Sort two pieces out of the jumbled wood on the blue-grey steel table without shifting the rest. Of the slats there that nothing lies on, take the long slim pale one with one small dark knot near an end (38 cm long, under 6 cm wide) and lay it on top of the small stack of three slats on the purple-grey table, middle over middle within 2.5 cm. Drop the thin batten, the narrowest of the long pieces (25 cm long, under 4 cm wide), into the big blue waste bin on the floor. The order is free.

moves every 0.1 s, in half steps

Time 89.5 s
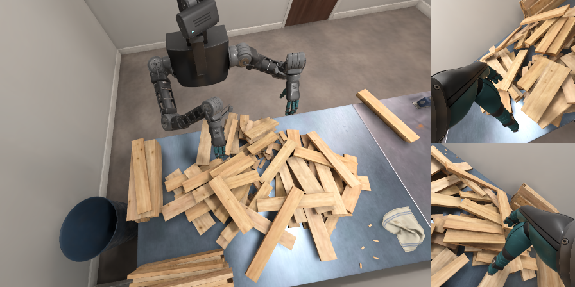C567 R496687327500600501514501401096t515488623i521606624m504606625r487607622e425696369 L586685385500600500486500599096t515512623i521394624m504394625r487393622e601703468

hold
B500502500
B500507499
B500515498
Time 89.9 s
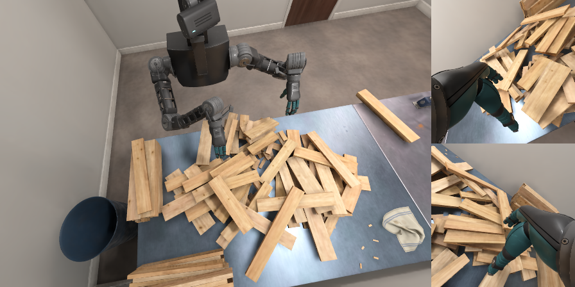C567 R497687327500600501514501401096t515488623i521606624m504606625r487607622e426696370 L587685385500600500486500599096t515512623i521394624m504394625r487393622e602703468

B499523497
B499531496
B499537495
B499544494
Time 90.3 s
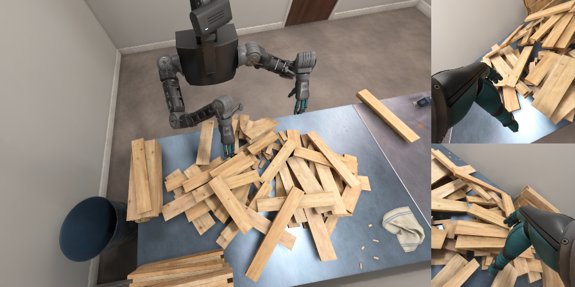C567 R509687329500600501513501401096t515488623i521606624m504606625r487607622e437696372 L600685386500600500488500599096t515512623i521394624m504394625r487393622e614703468

B499550493
B498555493
B497560492
B497564492
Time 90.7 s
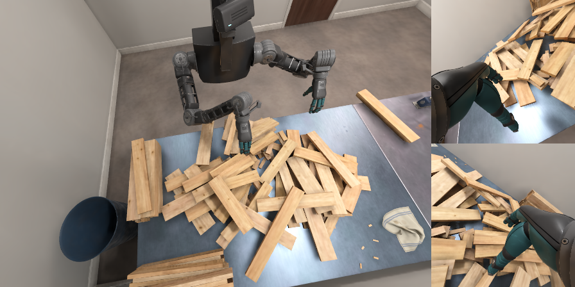C567 R530687332500600501511501401096t515488623i521606624m504606625r487607622e457696377 L622685387500600500490500599096t515512623i521394624m504394625r487393622e637703469

B497568491
B496570491
B495572490
B494573490
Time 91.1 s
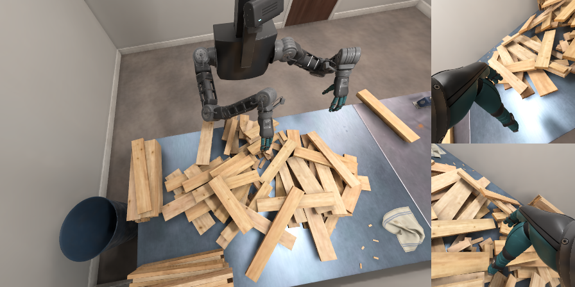C567 R556687336500600501508501400096t515488623i521606624m504606625r487607622e484696383 L650685389500600500493500600096t515512623i521394624m504394625r487393622e666703470

B494574490
B494574491
B493572491
B493570491
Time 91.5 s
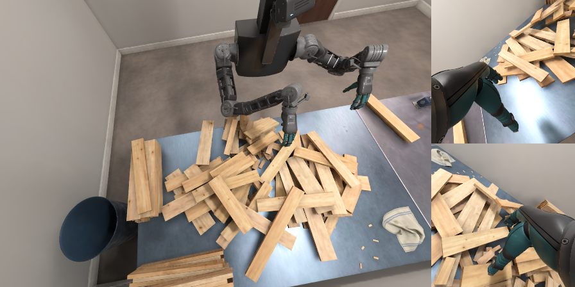C567 R583686341500600501505501400096t515488623i521606624m504606625r487607622e512696389 L678685391500600500495500600096t515512623i521394624m504394625r487393622e696703472

B493567491
B492563491
B493558492
B494554493
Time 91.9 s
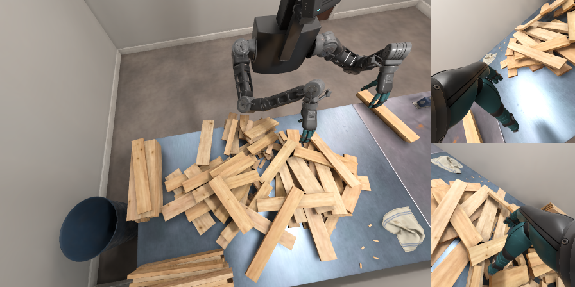C567 R606687345500600501503501400096t515488623i521606624m504606625r487607622e537696395 L702685393500600500498500600096t515512623i521394624m504394625r487393622e723703473

B493548494
B493542494
B495536495
B496529496
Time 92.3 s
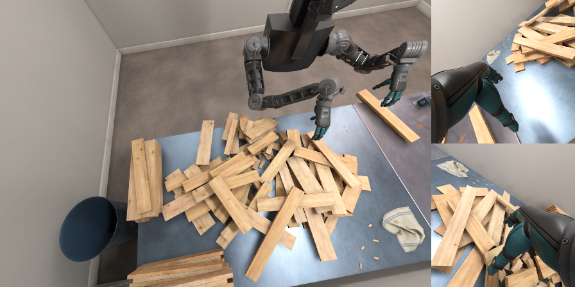C567 R621687348500600501501501400096t515488623i521606624m504606625r487607622e554696399 L718685394500600500499500600096t515512623i521394624m504394625r487393622e741703474

B497521497
B498514498
hold
hold
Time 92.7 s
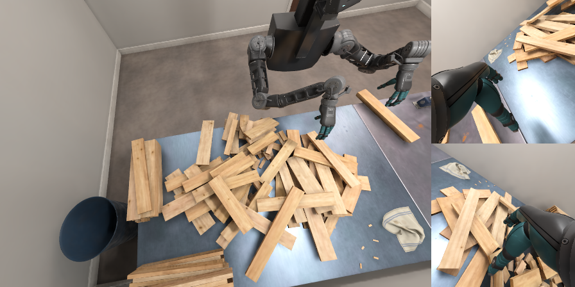C567 R625687348500600501501501400096t515488623i521606624m504606625r487607622e560696400 L722685394500600500500500600096t515512623i521394624m504394625r487393622e748703474

hold
hold
hold
L488504484500508500500e510482506
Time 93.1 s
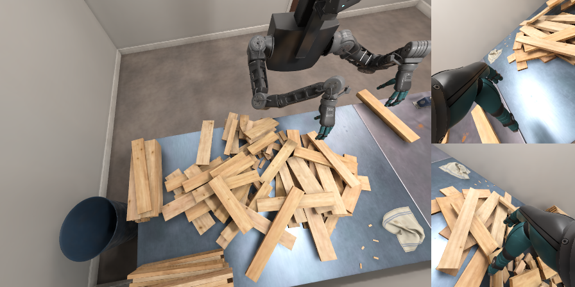C567 R624687348500600501501501400096t515488623i521606624m504606625r487607622e560696400 L722685394500600500500500600096t515512623i521394624m504394625r487393622e748703474

L470512467498516499500e519462506
L453518449497526496500e524452495
L439522436497532498500t500499500r500502500e523444479
L432524425497536498500t500494502i500503501m500502500
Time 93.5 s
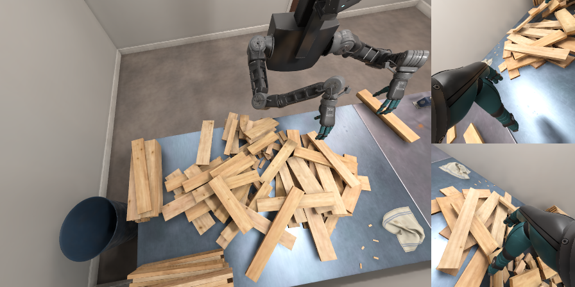C567 R624687348500600501501501400096t515488623i521606624m504606625r487607622e560696400 L711689382502600499520501598096t515511623i521394624m504394625r487394622e752693472

L432526425497536498500t500498501i500502501
L449518444496528500500t500501500
L468512464497518501500t500502499
L475508475497512501500t500501500e511398501
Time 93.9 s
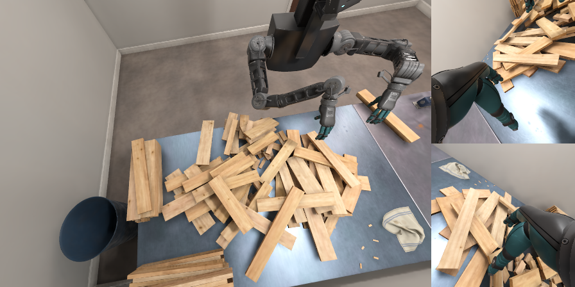C567 R624686348500600501501501400096t515488623i521606624m504606625r487607622e560696400 L702693372503600497537501593096t515510624i521397625m504396625r487395622e757673468

L480506478497512501500e502356508
L480506478497512501500e486336504
L479508477497510501500e477372487
L470510467497514501500e471404466
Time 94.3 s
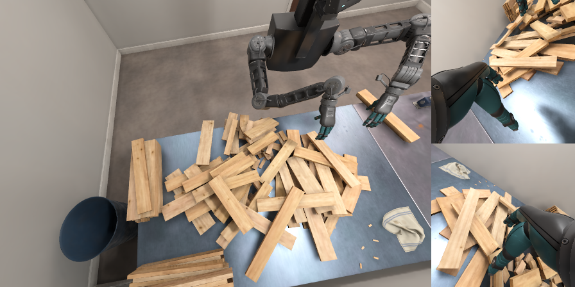C567 R625687348500600501501501400096t515488623i521606624m504606625r487607622e560696400 L697695367503600496545502589096t515510624i521398625m504396625r487395622e755643468

L451518452498524499500e461414435
L438524438497532498500t500496501r500503500e454430410
L429528431497536498500t500492502i500502500m500502500
L428528428497538498500t500497501i500499500m500501500
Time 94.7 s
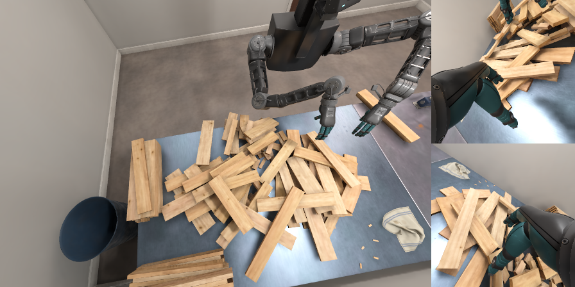C567 R625686348500600501501501400096t515488623i521606624m504606625r487607622e560696400 L684700354504600494564502576092t515505625i521400626m504397625r488398622e746628451

L428528428497538498500t500501500i500499500m500502500
L431526427497538498500
L432526425497538498500
L429526426496538500500t500498500i500502500r500503500
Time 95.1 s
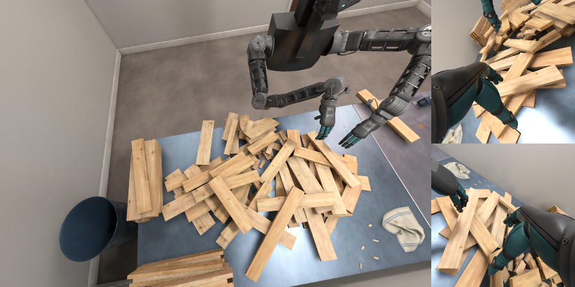C567 R625687348500600501501501400096t515488623i521606624m504606625r487607622e560696400 L669706339504600491583502556094t515507624i521398626m504398625r488398622e736632429

L432526430496536500500t500492502i500504501m500503500
L438526438497532498500t500498500i500502500m500501500r500502500
L453520453497524498500t500490501i500505501m500504500
L469512469497516501500t500503499i500499499m500501500e464512466
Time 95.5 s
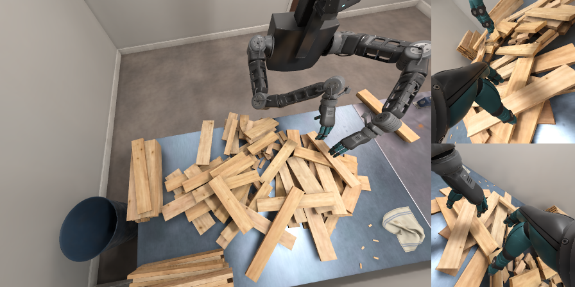C567 R624686348500600501501501400096t515488623i521606624m504606625r487607622e560696400 L657710327503599489593502537082t515499626i521403626m504401625r488401622e725640414

L488504484497508501500t500493501i500504501m500505500
Lt500506499i500498499m500499500
Lm500499500
hold
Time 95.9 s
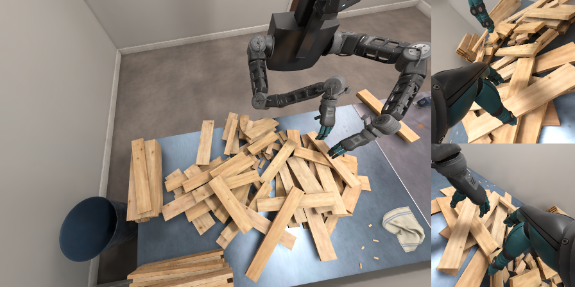C567 R625687348500600501501501400096t515488623i521606624m504606625r487607622e560696400 L657711326502599488594502535087t515504625i521402626m504401625r488401622e722640412

R500502500 L500502500
R500514500e500514500 L500514500e497512501
R500530500e501532498 L499532502e497530501
R499542502e501544498 L499542502e500544500
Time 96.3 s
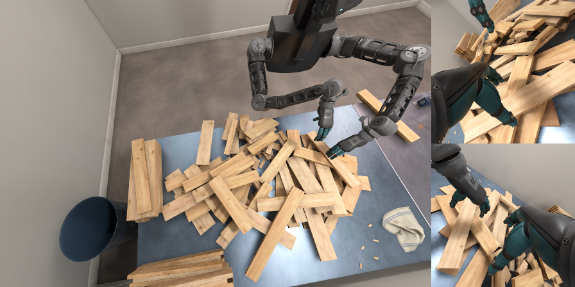C567 R624691348500600501501501400096t515488623i521606624m504606625r487607622e560699400 L656715326502599488594502535089t515505625i521402625m504401625r488401622e722643412

R500540500e501542498 L499542502e500544500
R500532500e500532500 L502532501e500534500
R501516498e500518500 L501516498
R500504500 L501504498
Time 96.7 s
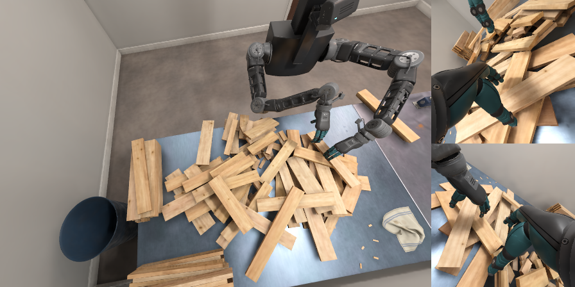C567 R624696348500600501501501400096t515488623i521606624m504606625r487607622e560706400 L657720326502599488594502535089t515505625i521402625m504401625r488401622e722650412

hold
hold
hold
L502512497499500502500e497498498
L503522490498500503500t500498500i500502500m500503500r500503500e492498493
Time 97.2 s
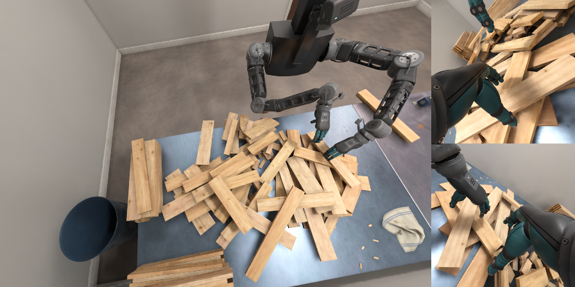C567 R624696348500600501501501400096t515488623i521606624m504606625r487607622e560706400 L657721325502599487594503535089t515505625i521401625m504401625r488401622e722650412

L503528490t500494501i500504501e489500491
L502530492t500497500i500505500m500504500r500505500e488500493
L500524496t500498499m500504500e490500494
L499514497t500499499e493498496
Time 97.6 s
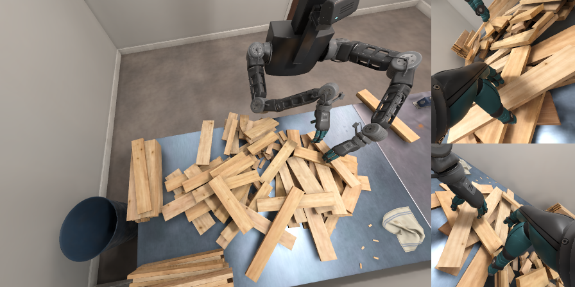C567 R624697348500600501501501400096t515488623i521606624m504606625r487607622e560706400 L657727324501599487594504535080t515501625i521407626m504405625r488405621e720650410

Lt500499500i500501500e497498498
Lt500488501i500507501m500504500
Lt500499500i501500500m499500500
Lt500498499i500504499m500505500r500506500
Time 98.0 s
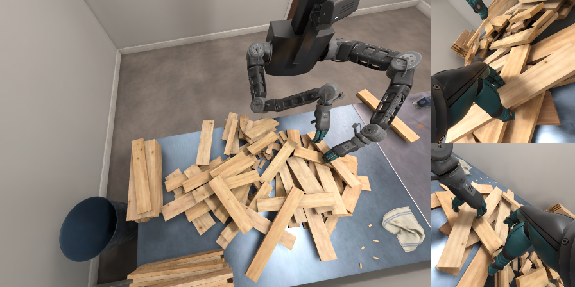C567 R624697348500600501501501400096t515488623i521606624m504606625r487607622e560706400 L657728324501599487594504535069t515494625i521411626m504409625r488406621e719650410

Lt500493499i500509499m500512500r500512500
Lt500490500i500511500r500512500
Lt500488500i500511500m500511500r500512500
Lt500501500i500505500m500501500r500505500
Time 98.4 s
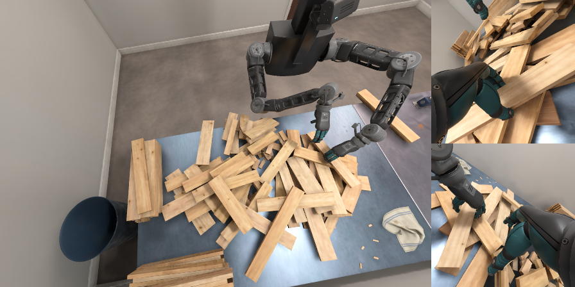C567 R624697348500600501501501400096t515488623i521606624m504606625r487607622e560706400 L657728323501599487594504535054t515489625i521420625m504420625r488420622e719650410

Lt500491499i500505499m500502499r500501500
Lt501477497i500509499m500504499r500502500
Lt502468494i499514498m500508498r500503500
L500498500i499515498
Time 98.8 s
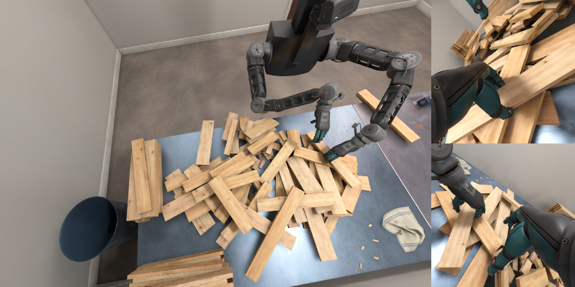C567 R624697348500600501501501400096t515488623i521606624m504606625r487607622e560706400 L657728324501599487594504535051t516487624i521420625m504420625r487420622e719650410

L500488500t501469493i499519497m500511498r500504499
L501472503r500505499e511498509
L501452503m501511498e511490513
L502440501e505478512
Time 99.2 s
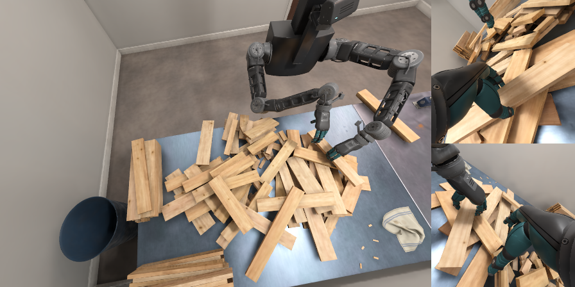C567 R624697348500600501501501400096t515488623i521606624m504606625r487607622e560706400 L657721324501599487594504535051t516487625i520421625m504421625r487421621e721649411

L499440497e500476509
L498454495e497482505
L499476497e496492503
Le497496501
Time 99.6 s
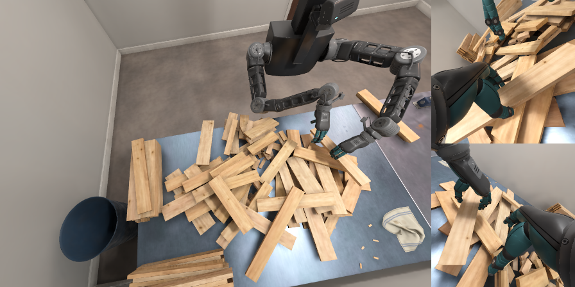C567 R624697348500600501501501400096t515488623i521606624m504606625r487607622e560706400 L657713323501599487594504535051t516487625i520421625m504421625r487421621e720645413

hold
hold
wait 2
L523500508
L548502520502500501500t499469493i500518497
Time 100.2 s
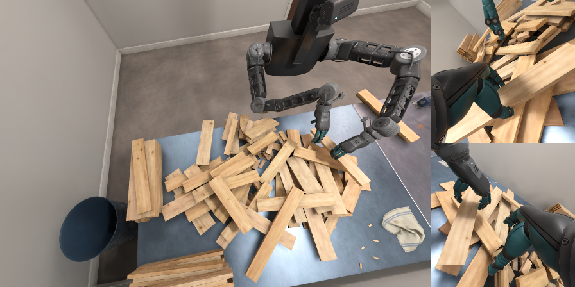C567 R624696348500600501501501400096t515488623i521606624m504606625r487607622e560706400 L658713324501599487594504535051t516487625i520421625m504421625r487421621e721645413

L576502531
L593502538503500499500
L601504545504498500500
L602506548
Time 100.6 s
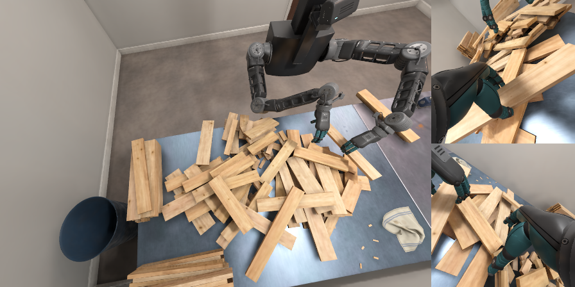C567 R624697348500600501501501400096t515488623i521606624m504606625r487607622e560706400 L677714332501599489593504536051t515487625i521421625m504421625r487421621e734647423

L603506549504500500500e554514560
L603504549506500501500e549514560
L601502549
L601502549504498500500
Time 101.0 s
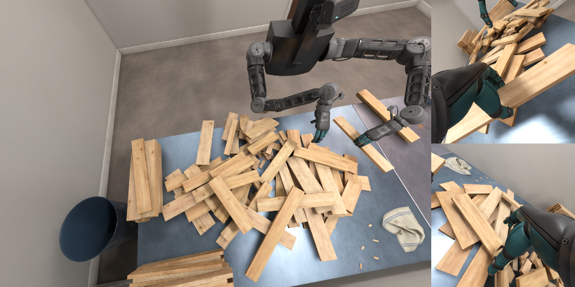C567 R624696348500600500501500400096t515488623i521606624m504606625r487607622e559705401 L698715342500600491593504536051t515487625i521421625m504421625r487421621e745651437

L600504551505498498500
L600506551507500499500
L599506553
L600506555504500500500
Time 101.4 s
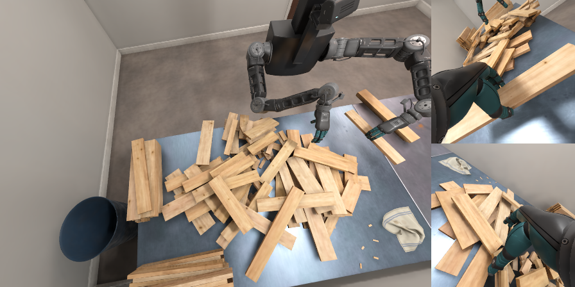C567 R624697348500600501501501400096t515488623i521606624m504606625r487607622e559706401 L720716353500600495593502536051t515487625i521421625m504421625r487421621e752657449

L597506561
L594506562503498499500
L594508566
L593508568504500500500
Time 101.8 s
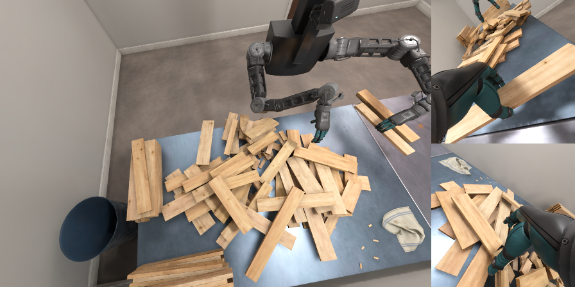C567 R624697348500600501501501400096t515488623i521606624m504606625r487607622e559705401 L740718367499600496593502537051t515487625i521421625m504421625r487421621e757667463

L590506573505500498500
L584504575
L581504577504498500500
L580504579
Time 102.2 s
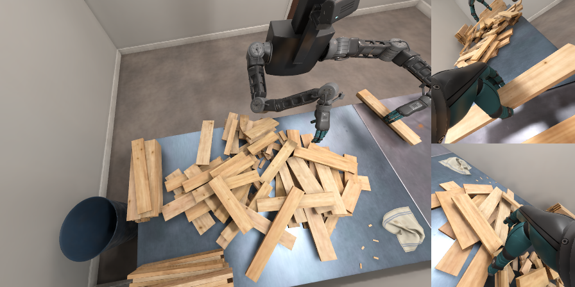C567 R624697348500600501501501400096t515488623i521606624m504606625r487607622e559705401 L758719383499600499593501538051t515487625i521421625m504421625r487421621e758679474

L581506580503500499500
L579514576503500499500
L567538565
L552558550
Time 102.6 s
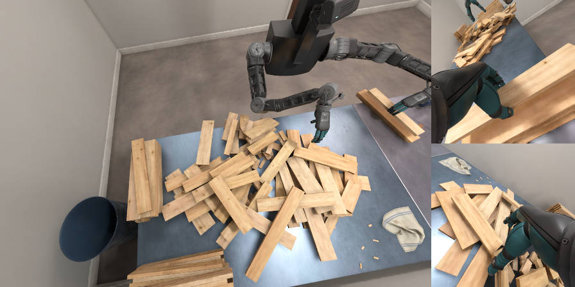C567 R624697348500600501501501400096t515488623i521606624m504606625r487607622e559705401 L772722397499600500592501538051t515487625i521421625m504421625r487421621e756688481

L529560530e498510515
L510550510
L502532501
L501520498501500498500
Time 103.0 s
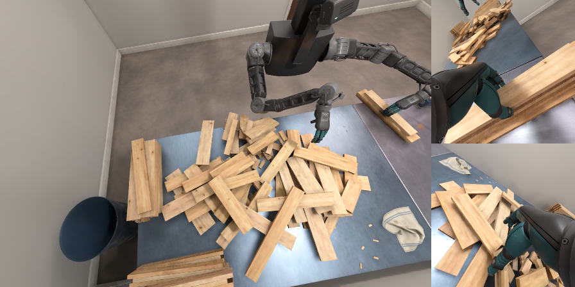C567 R624697348500600501501501400096t515488623i521606624m504606625r487607622e560706400 L777734402499600500592501538051t515487625i521421625m504421625r487421621e756690483

L501510498
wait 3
L500502500t500484498i500509499m500505499r501502500
L500500500t500499500i500500501m500501500r500501500
L500498500t500502500i500498500m500498500r500498500
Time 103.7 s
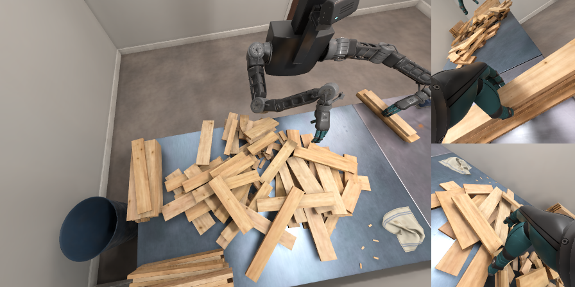C567 R624697348500600501501501400096t515488623i521606624m504606625r487607622e560706400 L777736402499600501593501538052t515488625i521421625m504421625r488421621e756690483

L500492500t500504500i500496500m500496500r500495500
L499474502t500509499i500490499m500489500r500491500
L499454502t500515499i500485500m500485500r500485500
L500444500t500511500
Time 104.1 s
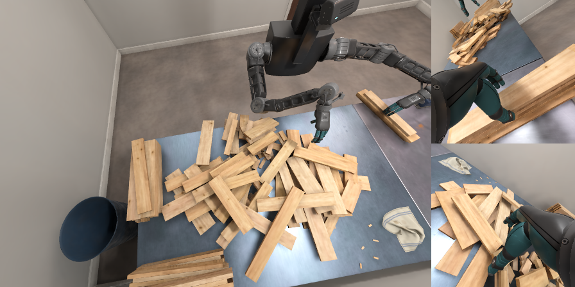C567 R624697348500600501501501400096t515488623i521606624m504606625r487607622e560706400 L777731403500600501593500538074t515498624i521410626m504410626r487410622e756690483

L501446498t500505500
L500466500i500499500m500499500
Lt500499500
Lt500499500
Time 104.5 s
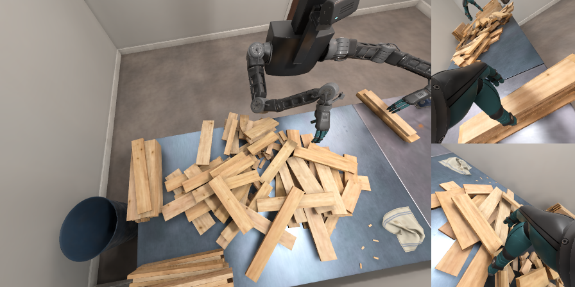C567 R624696348500600501501501400096t515488623i521606624m504606625r487607622e560706400 L777723402500600501593500538084t515503624i521404626m504404625r487404622e756689482

hold
L501498498
R500490500e500490500 L501490498e502486501
R500474500e500474500 L500474500e501470503
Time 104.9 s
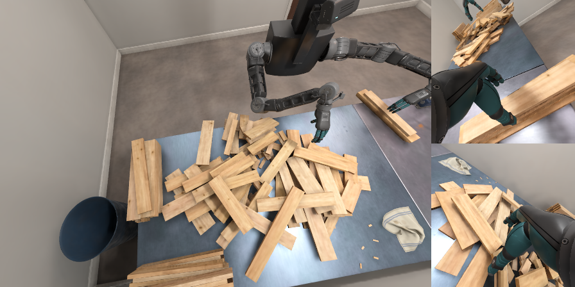C567 R624695348500600501501501400096t515488623i521606624m504606625r487607622e560705400 L777722402499600501592500538083t515502624i521404626m504404625r487404622e756688482

R501456498e503458499 L500458500e500460500
R501448498e503452499 L500448500e500456500
R500448500e501452498 L500448500e500456500
R500456500e500456500 L500456500e500458500
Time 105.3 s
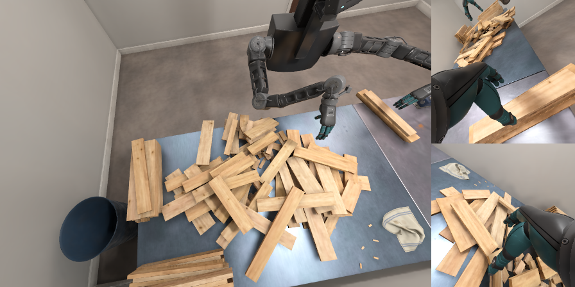C567 R624684348500600501501501400096t515488623i521606624m504606625r487607622e560695400 L777711402500600501593500538083t515502624i521404626m504404625r487404622e757679482

R500464500e499462502 L500464500e500458500
R500476500e496470503 L500476500e499462502
hold
hold
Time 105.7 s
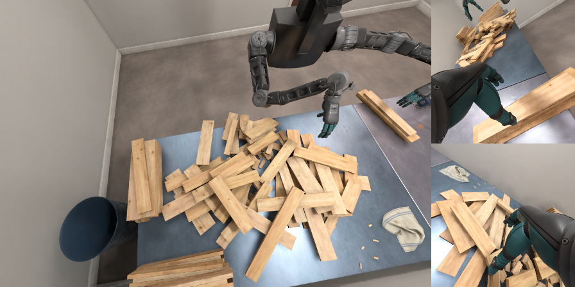C567 R625680348500600501501501400096t515488623i521606624m504606625r487607622e560689400 L777707402499600501592500538083t515502624i521404626m504404625r487404622e756672482

hold
hold
hold
B500498501
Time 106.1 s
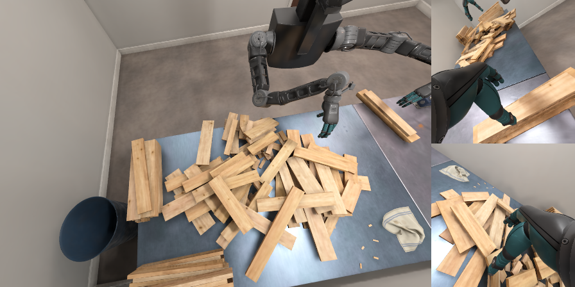C567 R624680348500600501501501400096t515488623i521606624m504606625r487607622e560689400 L777707402499600501592500538083t515502624i521404626m504404625r487404622e756672482

B502490503
B504478507
B505466511
B506455515
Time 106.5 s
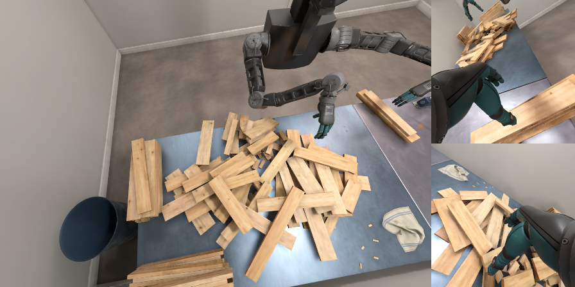C567 R618680347500600501503501400096t515488623i521606624m504606625r487607622e553689398 L769707405499600501592500540083t515502624i521404626m504404625r487404622e749672483

B508446519
B508439521
B507435522
B506434522
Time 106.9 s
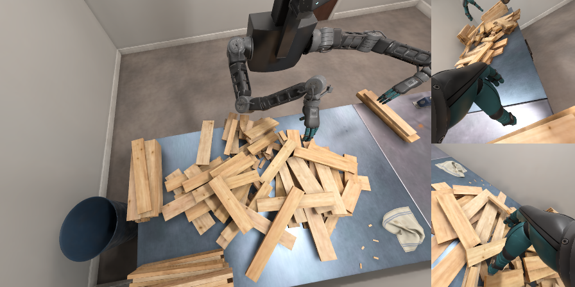C567 R600680344500600501509501400096t515488623i521606624m504606625r487607622e534689391 L748707411499600501589500546083t515502624i521404626m504404625r487404622e724672488

B505436522
B504442520
B503449517
B501458514
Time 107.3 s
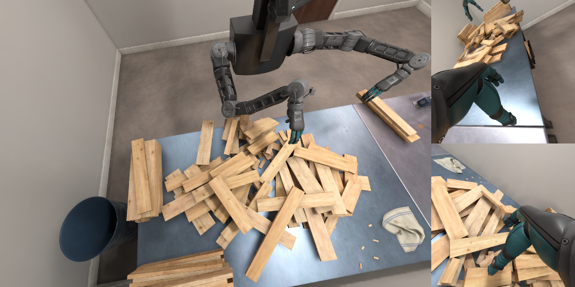C567 R584680341500600501515501401096t515488623i521606624m504606625r487607622e514689384 L727707416499600501586500551083t515502624i521404626m504404625r487404622e698672492

B500470511
B500483506
hold
hold
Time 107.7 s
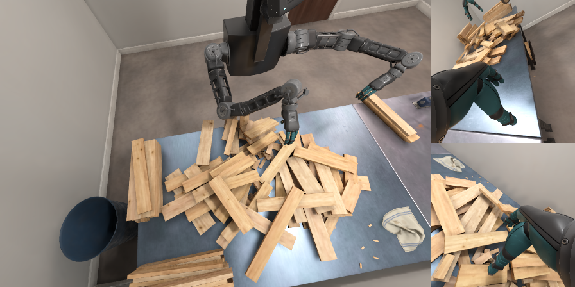C567 R579680340500600501516501401096t515488623i521606624m504606625r487607622e507689382 L722707418499600501585500552083t515502624i521404626m504404625r487404622e689672494

hold
hold
hold
hold
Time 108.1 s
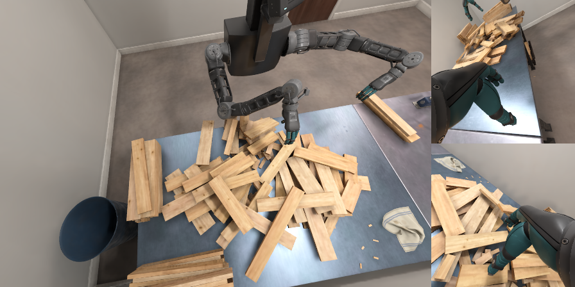C567 R580680341500600501516501401096t515488623i521606624m504606625r487607622e508689382 L722707418499600501585500552083t515502624i521404626m504404625r487404622e689672493

hold
R489504503500492500500e478500495
R474510506503484499500r500497500e453500490
R458514509504476500500t500507502i500496501m500498500e431504489
